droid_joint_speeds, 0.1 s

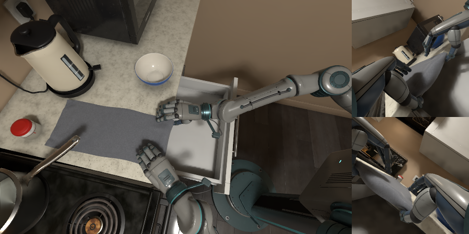R joints 100 -5 65 66 -28 22 -49, 636 300 916, 46 58 -67, 42 52 74, 57, tips 15 11 122, 21 83 123, 4 83 123, -13 84 120, -28 85 106. L joints 110 105 69 119 -128 -23 47, 562 412 917, 62 -3 -78, -78 2 -62, 75, tips 16 -2 122, 21 -91 122, 4 -92 123, -13 -92 119, -28 -92 103. Torso joints 673. Camera 461 439 1480, 27 -29 -92, -66 -75 5

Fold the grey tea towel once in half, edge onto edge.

[0.19, 0.05, -0.05, 0.14, 0.17, 0.01, -0.01, 0.40, 0.000, 0.000, 0.000, 0.000, 0.000, 0.000, 0.000, 0.000, 0.000, 0.000, 0.000, 0.000, 0.000, 0.000, 0.000, 0.01, 0.04, 0.16, 0.10, 0.26, -0.18, -0.11, 0.21, 0.000, 0.000, 0.000, 0.000, 0.000, 0.000, 0.000, 0.000, 0.000, 0.000, 0.000, 0.000, 0.000, 0.000, 0.000, -0.001]
